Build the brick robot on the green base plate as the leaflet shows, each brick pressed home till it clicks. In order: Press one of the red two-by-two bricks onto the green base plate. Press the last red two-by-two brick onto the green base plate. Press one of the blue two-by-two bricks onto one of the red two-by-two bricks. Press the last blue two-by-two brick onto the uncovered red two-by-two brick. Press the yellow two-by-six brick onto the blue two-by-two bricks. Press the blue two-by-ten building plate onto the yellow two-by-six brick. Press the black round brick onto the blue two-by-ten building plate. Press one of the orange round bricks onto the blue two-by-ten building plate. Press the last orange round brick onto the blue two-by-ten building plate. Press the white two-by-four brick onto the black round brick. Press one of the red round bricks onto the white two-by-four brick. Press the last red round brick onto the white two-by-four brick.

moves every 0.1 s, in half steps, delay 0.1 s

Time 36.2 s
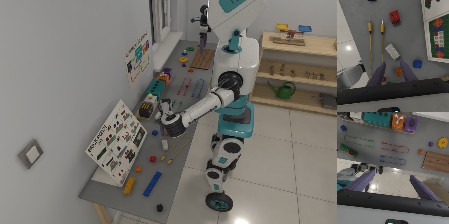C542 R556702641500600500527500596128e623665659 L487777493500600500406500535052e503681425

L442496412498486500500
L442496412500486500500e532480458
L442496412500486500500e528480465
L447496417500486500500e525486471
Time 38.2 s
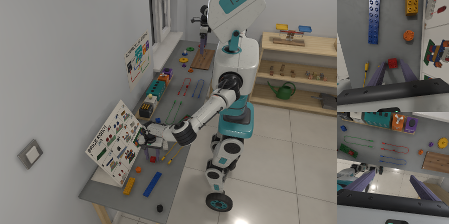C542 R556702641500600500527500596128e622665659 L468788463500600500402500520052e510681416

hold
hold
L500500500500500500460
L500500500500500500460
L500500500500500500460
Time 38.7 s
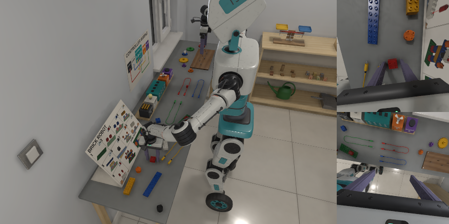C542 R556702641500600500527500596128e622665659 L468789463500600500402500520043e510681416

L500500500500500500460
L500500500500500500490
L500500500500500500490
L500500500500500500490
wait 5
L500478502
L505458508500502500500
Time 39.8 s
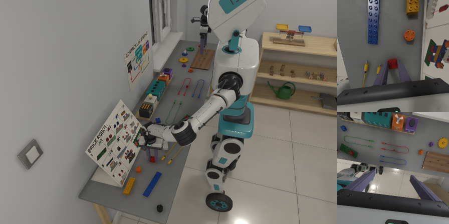C542 R556702641500600500527500596128e622665659 L468788463500600500402500520031e511680415

L519452530500508500500
L534458555500512498500
L546474574500514498500
L553490585500516500500e473506531
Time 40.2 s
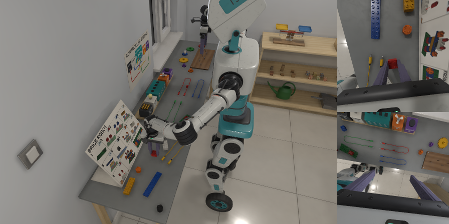C542 R556702641500600500527500596128e622665659 L473779471500600500403500526031e510679416

L556500589500516500500e466510542
L556502589500516498500e463512548
L556502589502516498500e463516554
L556502589502516500500
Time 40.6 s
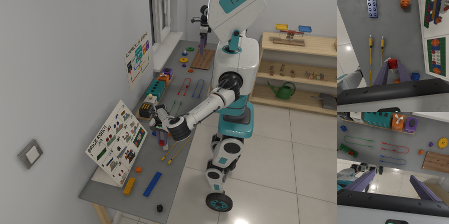C542 R556702641500600500527500596128e622665659 L485778491500600500407500537031e502681426

L558502588500516500500
L556502591500516500500
L556502591502516500500
L556500589502516500500
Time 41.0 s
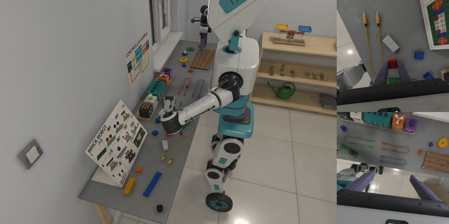C542 R556702641500600500527500596128e622665659 L497779510500600500413500548031e495687442

L556500591500516500500e478518593
L556502589500516500500e484518598
L548510577502514500500e495524585
L538520560502512500500e501524568
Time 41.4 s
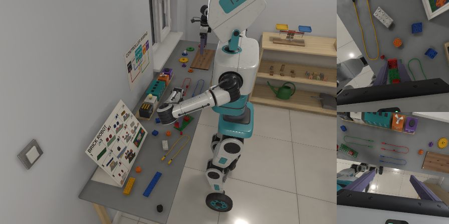C542 R556702641500600500527500596128e622665659 L510779530500600500419500559031e492691462

L522526534
L507526511
L500518500
hold
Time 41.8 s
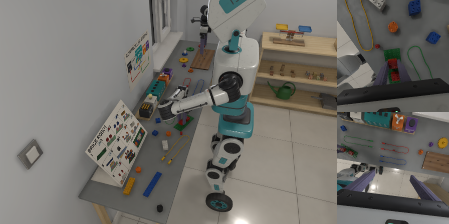C542 R556702641500600500527500596128e622665659 L514785536500600500421500562031e493695467

hold
hold
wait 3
L498504500498502500500
L496508500
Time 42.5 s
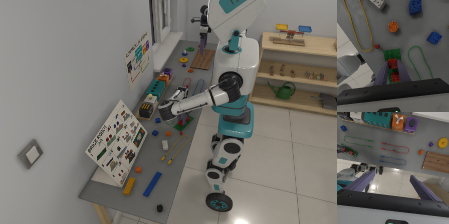C542 R556702641500600500527500596128e622665659 L513785536500600500422500562031e493695467

L498508500
L500504500
L500502500
hold
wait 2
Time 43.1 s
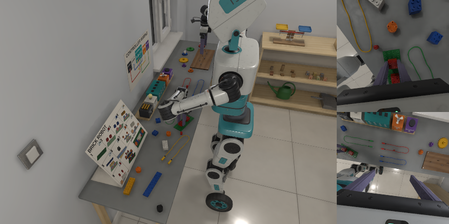C542 R556702641500600500527500596128e622665659 L513786536500600499422500563031e493695468

hold
L500504500
L500510500
L500514500
L500516500
L500514500
L500516500
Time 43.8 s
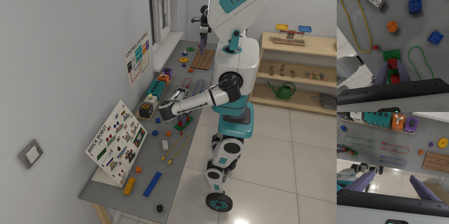C542 R556702640500600500527500596128e622665659 L513787536500600499422500562031e493696468

L500518500
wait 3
L500504500
L500506500502500500515
L500508500
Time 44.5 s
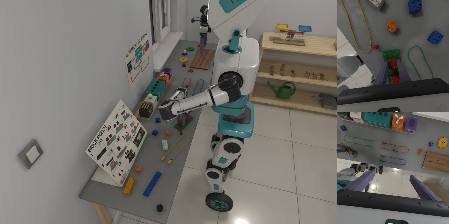C542 R556702641500600500527500596128e622665659 L513787536500600500422500563031e493696467

hold
hold
L500498500500500500500
L498482500
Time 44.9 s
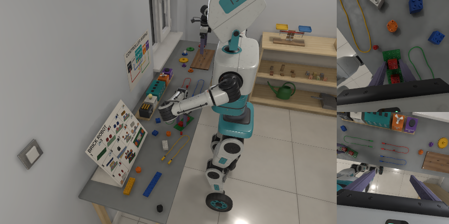C542 R556702641500600500527500596128e622665659 L513788536500600500422500562046e493696467

L492462503500504500500
L471458509500516500500
L447464516500528500506
L431476517500532498500
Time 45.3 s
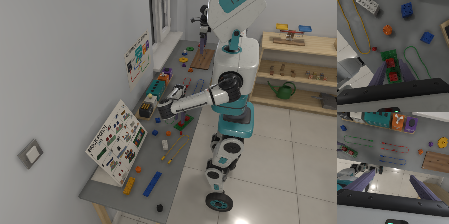C542 R556702641500600500527500596128e622665659 L507780537500600500430500571046e491691467

L426486520500534500500
L422492522500536500500
L422492522500536500500
L422492522500534500500
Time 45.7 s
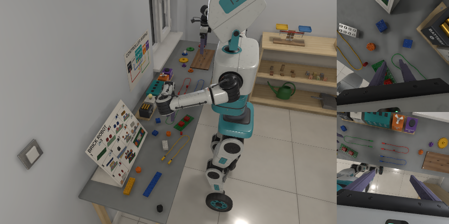C542 R556702641500600500527500596128e622665659 L490777542501600499450501587052e490687471

L422492520502534502500e497484526
L427492518502532502500
L437494515500528502500
L461506512500518502500
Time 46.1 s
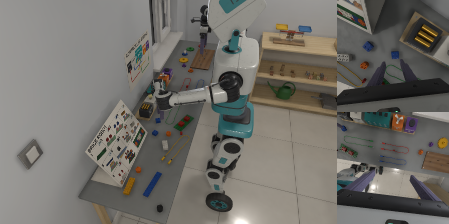C542 R556702641500600500527500596128e622665659 L475776546501600500472501596052e490685477

L483516506
L494514501
L498508500
L500504500
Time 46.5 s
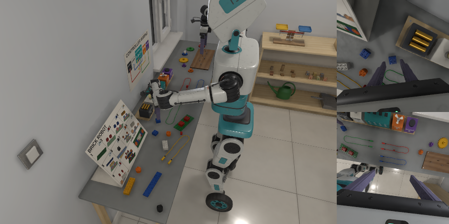C542 R556702641500600500527500596128e623665659 L472778547500600500475500597052e491686478

hold
hold
L500514498
L500528498
L500538500
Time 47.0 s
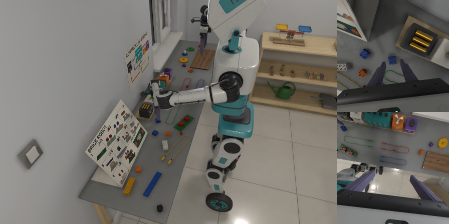C542 R556702641500600500527500596128e623665659 L472780547500600500475500597052e491688479

L498540502
L500534500
L500520500
L500510500
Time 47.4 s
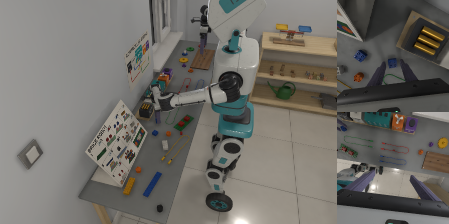C542 R556702641500600500527500596128e623665659 L472788547500600500475501597052e493692481

hold
hold
L500498500500500500460
L500498500500500500460
L500500500500500500460
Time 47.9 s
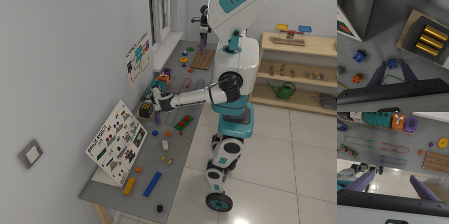C542 R556702641500600500527500596128e623665659 L472789547500600500475500597052e493692481

hold
L500500500500500500465
hold
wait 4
L500480500
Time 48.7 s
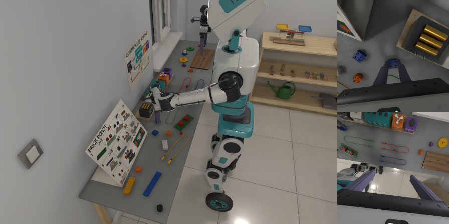C542 R556702641500600500527500596128e623665659 L472789547500600500475500597031e493692481

L506458501500496500500
L532448501500484500500e488468481
L564450501500472498500e490472477
L589466503500468498500e494486483
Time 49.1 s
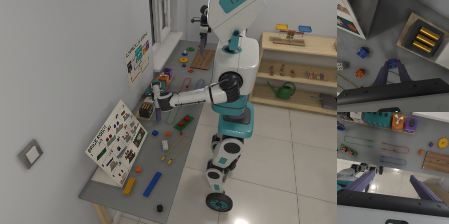C542 R556702641500600500527500596128e623665659 L477780547499600500467500594031e491687476

L601484504498466498500e499498492
L605494501498464498500e502506500
L605494503500464498500e503508508
L605492503500466498500
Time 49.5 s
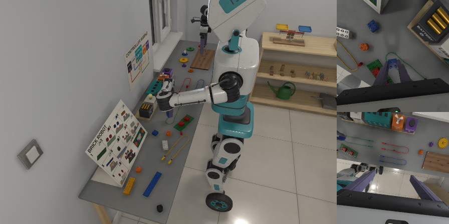C542 R556702641500600500527500596128e623665659 L499776547500600500444500583031e491687476

L601494504500466498500
L589504503500468500500
L572516500498472500500
L542524502500482498500
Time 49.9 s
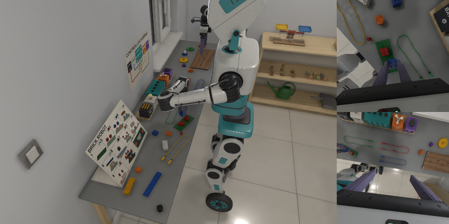C542 R556702641500600500527500596128e622665659 L519776548500600500425499567031e493692480

L514526501
L502518500
L500508500500500500500
hold
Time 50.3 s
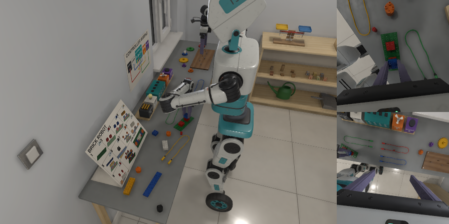C542 R556702641500600500527500596128e622665659 L523780548500600500422500562031e494695481

hold
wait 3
L500502500
L500506500
hold
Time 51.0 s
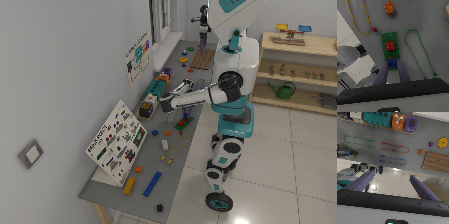C542 R556702641500600500527500596128e622665659 L523781548500600500422500562031e494695481

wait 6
L500504500
L500510500
L500514500
L500518500
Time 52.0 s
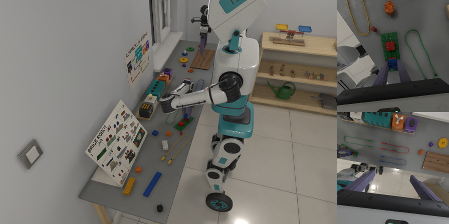C542 R556702640500600500527500596128e622665659 L523781548500600500422500562031e494695481

hold
L500516500
L500514500
L500516500
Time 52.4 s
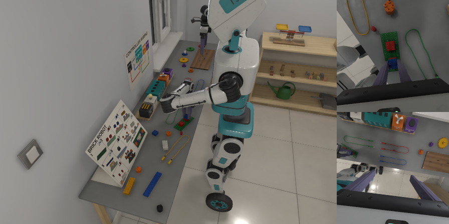C542 R556702640500600500527500596128e623665659 L523782548500600500422500562031e494696481

L500518500
hold
hold
L500504500
L500506500500500500515
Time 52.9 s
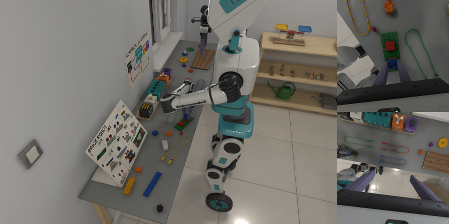C542 R556702640500600500527500596128e623665659 L523782548500600500422500562031e494696481

hold
hold
hold
L500498500
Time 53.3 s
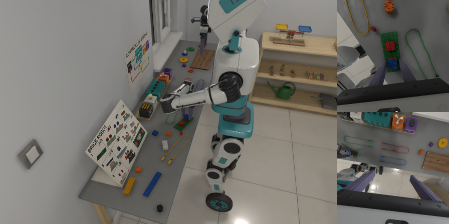C542 R556702641500600500527500596128e622665659 L523783548500600500422500562046e495696481

L500480498
L494464497
L468462483
L442470466500498500506
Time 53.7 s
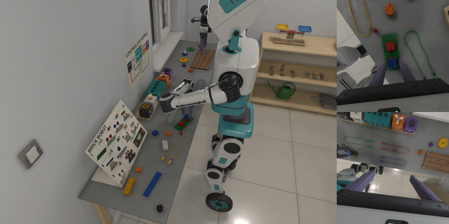C542 R556702641500600500527500596128e622665659 L520777547500600500422500562046e493693479

L425486454
L418498450500498500500
L414500451500496500500
L412500451
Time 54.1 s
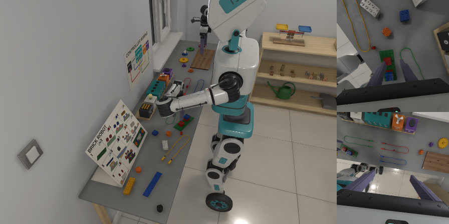C542 R556702641500600500527500596128e623665659 L503775536500600500421500561052e491688465

L412500449500496500500
L414502449
L414502451500498500500e502482464
L415500453500498500500
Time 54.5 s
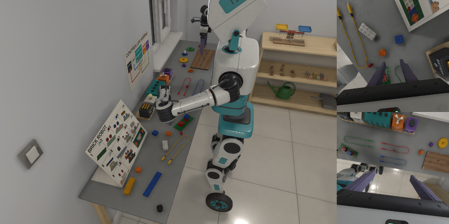C542 R556702641500600500527500596128e623665659 L484775525501600500419500559052e491685454

L421500456
L434504461498498502500
L459510476
L483516492500498500500
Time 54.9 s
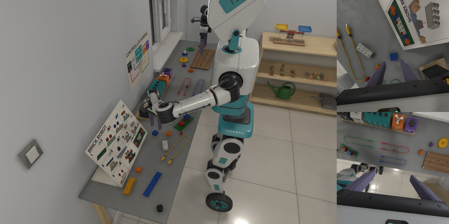C542 R556702640500600500527500596128e623665659 L470776517500600500419500558052e492684450

L496514498
L500508498
hold
hold
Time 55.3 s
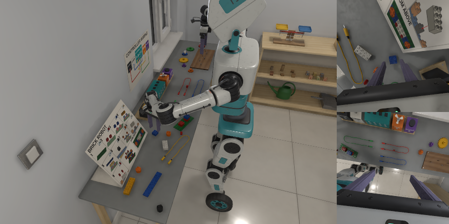C542 R556702641500600500527500596128e623665659 L469778517501600500418501558052e492685450

hold
L498514500
L496528500
L498538500
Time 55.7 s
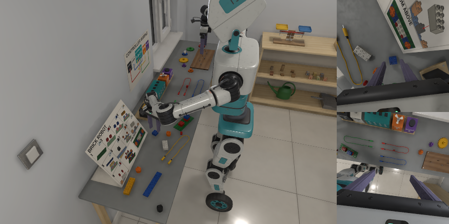C542 R556702641500600500527500596128e623665659 L469781517501600500418501558052e492686451

L498540498
L498532498500500502500
L500522500
hold
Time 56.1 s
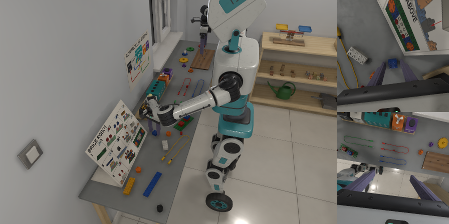C542 R556702641500600500527500596128e623665659 L469788517500600500418500557052e493690453

hold
L500500500500500500460
L500500500500500500460
L500500500500500500460
L500500500500500500460
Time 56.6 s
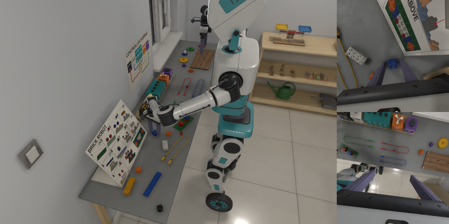C542 R556702641500600500527500596128e623665659 L469789517500600500418500558039e493690453

L500500500500500500469
hold
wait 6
L500480500
L506460501
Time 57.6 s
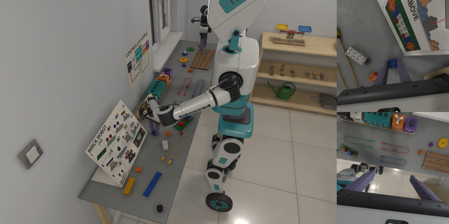C542 R556702641500600500527500596128e623665659 L469787517500600500418500558031e493689452

L527448511500502500500e493470491
L555450522e493472495
L576464532500502498500e495486507
L588482537500504498500
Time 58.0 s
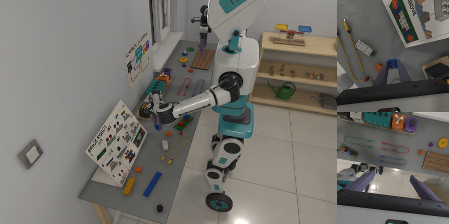C542 R556702641500600500527500596128e622665659 L479777521500600500419499559031e492684451

L595492538
L595494540500504498500
L595494540
L593496541500504500500
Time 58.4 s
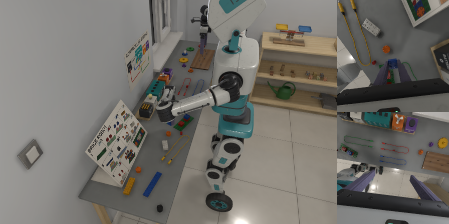C542 R556702641500600500527500596128e622665659 L500775530500600500421500561031e491687458

L580506536
L563516528500502498500
L536522514e503512526
L513524505
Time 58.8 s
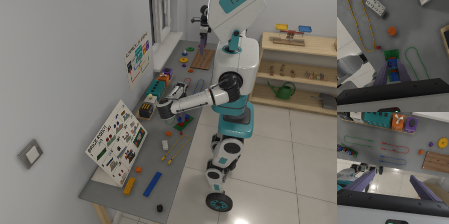C542 R556702641500600500527500596128e622665659 L513778536500600499422501562031e492691467

L500516502
hold
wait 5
L498502498
L496506498
